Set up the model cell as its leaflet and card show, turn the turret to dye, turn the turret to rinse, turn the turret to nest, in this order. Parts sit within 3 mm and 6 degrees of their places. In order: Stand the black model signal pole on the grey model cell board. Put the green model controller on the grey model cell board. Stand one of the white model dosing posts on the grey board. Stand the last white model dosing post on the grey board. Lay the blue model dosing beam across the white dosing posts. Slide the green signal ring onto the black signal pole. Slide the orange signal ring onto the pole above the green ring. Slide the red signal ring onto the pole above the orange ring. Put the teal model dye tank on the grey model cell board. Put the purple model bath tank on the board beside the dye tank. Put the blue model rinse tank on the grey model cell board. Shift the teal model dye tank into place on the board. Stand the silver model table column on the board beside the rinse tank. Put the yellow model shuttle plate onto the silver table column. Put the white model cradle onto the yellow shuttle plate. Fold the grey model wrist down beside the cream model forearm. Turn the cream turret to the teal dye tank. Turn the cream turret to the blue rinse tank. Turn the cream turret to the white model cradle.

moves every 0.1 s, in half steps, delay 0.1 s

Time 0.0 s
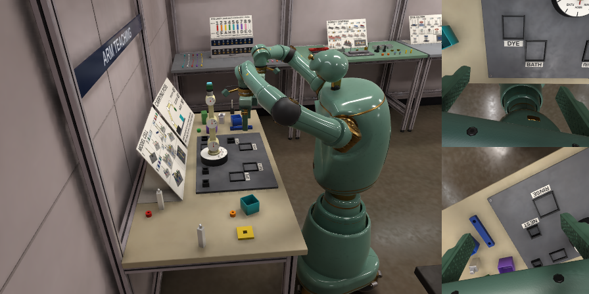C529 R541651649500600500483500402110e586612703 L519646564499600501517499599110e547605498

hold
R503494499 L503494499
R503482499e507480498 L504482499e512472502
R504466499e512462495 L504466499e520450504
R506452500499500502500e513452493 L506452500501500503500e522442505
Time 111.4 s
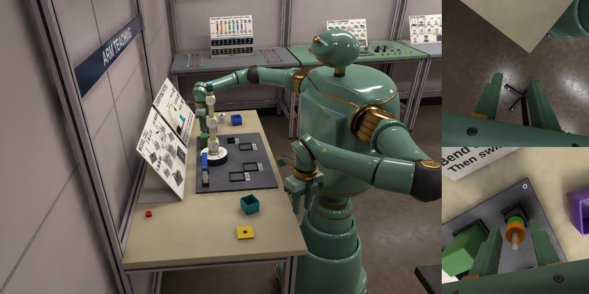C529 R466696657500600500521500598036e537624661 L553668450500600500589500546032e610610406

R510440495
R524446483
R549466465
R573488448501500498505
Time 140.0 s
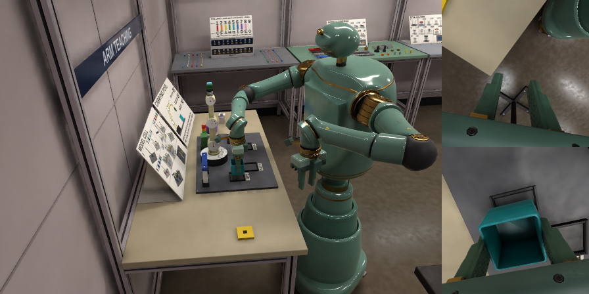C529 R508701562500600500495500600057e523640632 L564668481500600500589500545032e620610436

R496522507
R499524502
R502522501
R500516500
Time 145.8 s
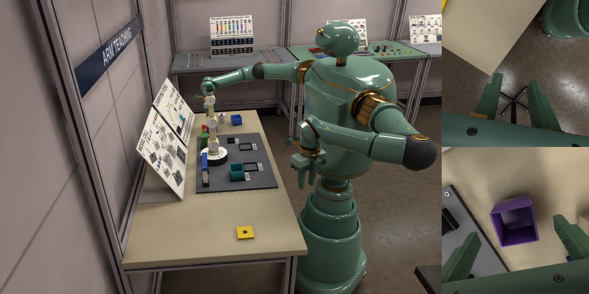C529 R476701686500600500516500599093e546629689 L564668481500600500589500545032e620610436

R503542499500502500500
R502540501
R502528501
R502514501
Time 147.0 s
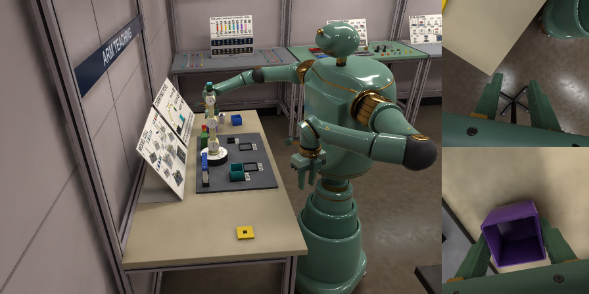C529 R477711686500600500518500598057e546634687 L564668481500600500589500545032e620610436

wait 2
R503488499
R506476494
R518464476500498500500
R533456454
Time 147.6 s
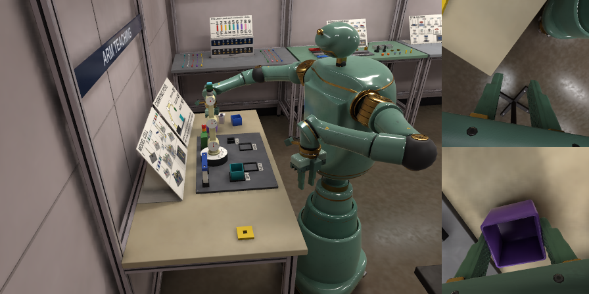C529 R477709685500600500518500598057e546632688 L564668481500600500589500545032e620610436

R550460428500496500500
R562468409499494497500
R571476401499492497500
R572482399499492497500
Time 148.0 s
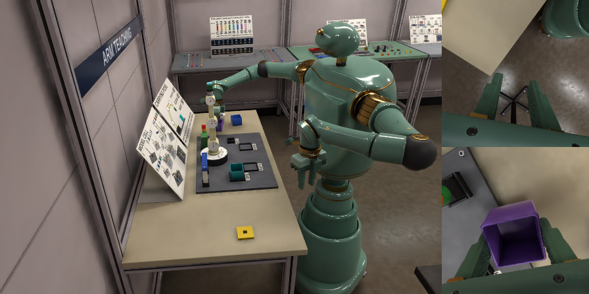C529 R487701670499600501515500599057e553628695 L564668481500600500589500545032e620610436

R572490397499494497500
R570496396498494499500
R571500394498494499500e485506489
R570500392499492497500e471510478
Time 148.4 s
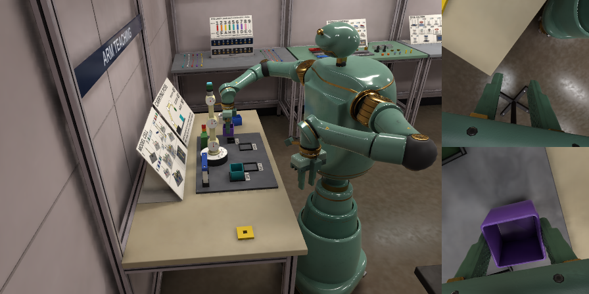C529 R502698648499600500509500600057e555628696 L564668481500600500589500545032e620610436

R558500388501492498500
R551502386501494498500
R544502382498494499500
R540502380498492499500
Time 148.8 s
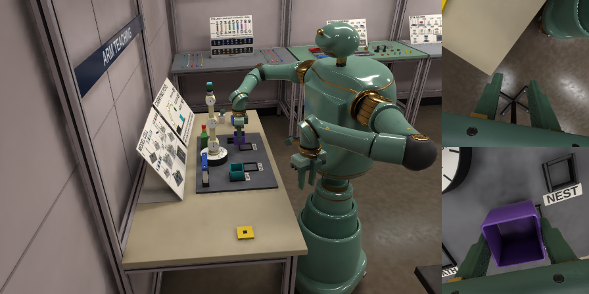C529 R515699624500600501504499600057e546632688 L564668481500600500589500545032e620610436

R538500380498492499500
R535500381500494500500
R534502385500494500500
R534502393498494499500
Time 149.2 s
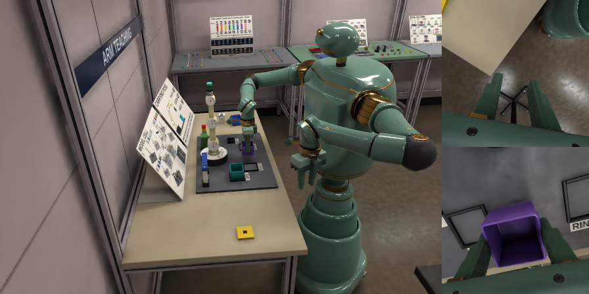C529 R523699598500600501499499600057e533639669 L564668481500600500589500545032e620610436

R525500420498494499500
R516498450
R508498475
hold
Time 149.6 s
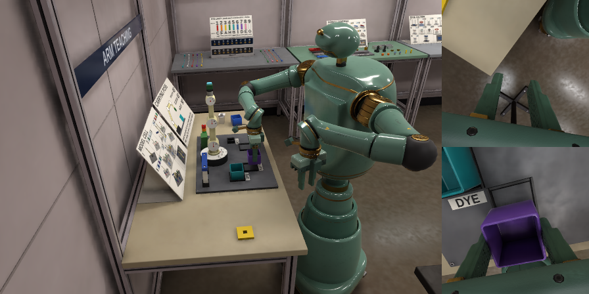C529 R528699580500600500495500600057e526642652 L564668481500600500589500545032e620610436

hold
hold
hold
R494500505
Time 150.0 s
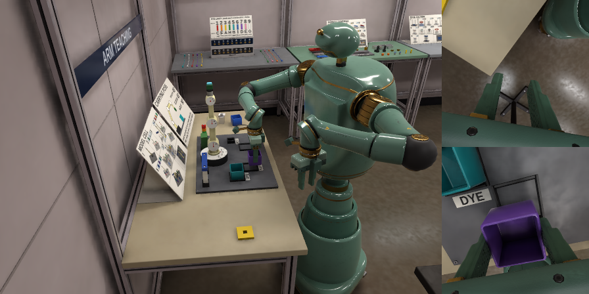C529 R529699579500600500495500600057e526642651 L564668481500600500589500545032e620610436

R487500508
R480502510
R477508512499498502500
R485518508
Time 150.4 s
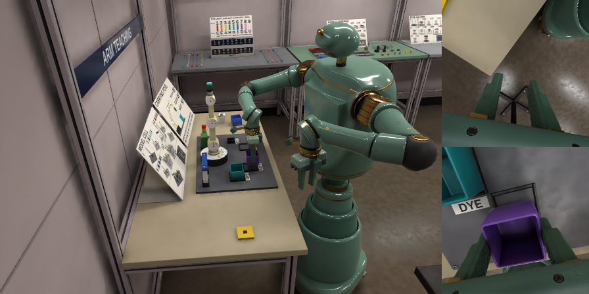C529 R525700581500600500495500600057e526642652 L564668481500600500589500545032e620610436

R494524505
R499524502
R500522500
R500516500
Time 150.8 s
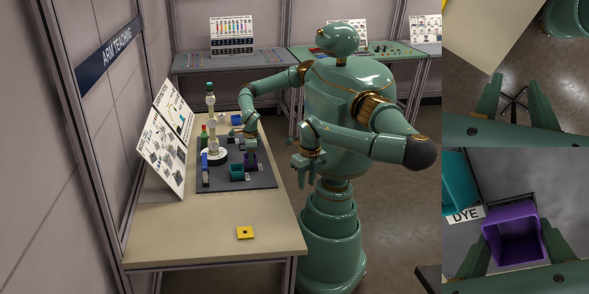C529 R524705581500600500495500600057e528644654 L564668481500600500589500545032e620610436

R500512500
R500510500
R500510500
hold
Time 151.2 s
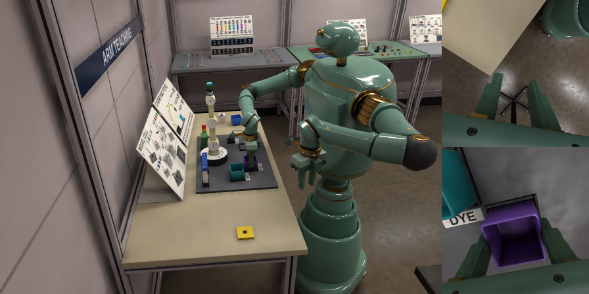C529 R524708581500600500495500600057e528646653 L564668481500600500589500545032e620610436

hold
R499500502
R499502502
R500504500
R500500500
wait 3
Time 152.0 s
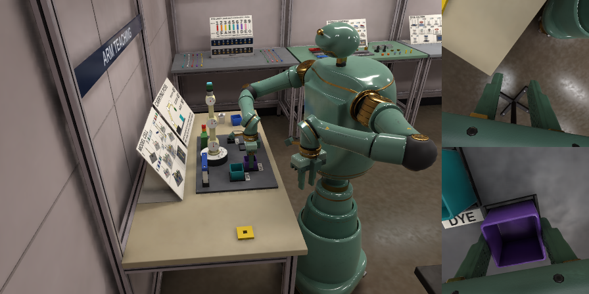C529 R524708581500600500495500600057e528646653 L564668481500600500589500545032e620610436

hold
hold
R500500500500500500514
R500498500500500500512
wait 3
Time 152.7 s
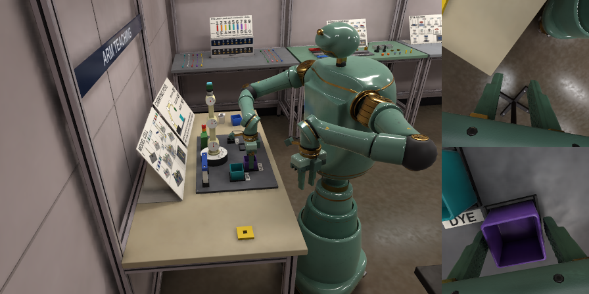C529 R524708581500600500495500600069e528646653 L564668481500600500589500545032e620610436

hold
R499494502
R499484502
R500470500
R502452501
R502440507
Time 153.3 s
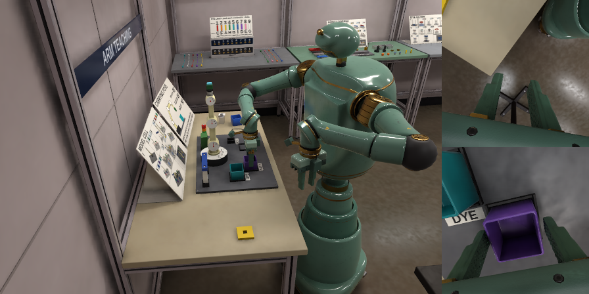C529 R524705581500600500495500600069e528644654 L564668481500600500589500545032e620610436

R499442523
R496456547
R494478580500496500500
R492496604502496501504
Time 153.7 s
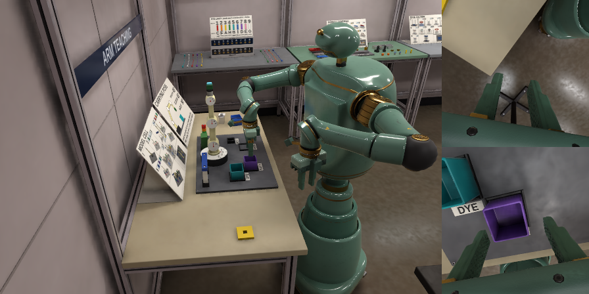C529 R523693587499600499495501600069e527637659 L564668481500600500589500545032e620610436

R491504617503496499500
R489506622501496498500
R489506622500496500500
R489506620502496501505
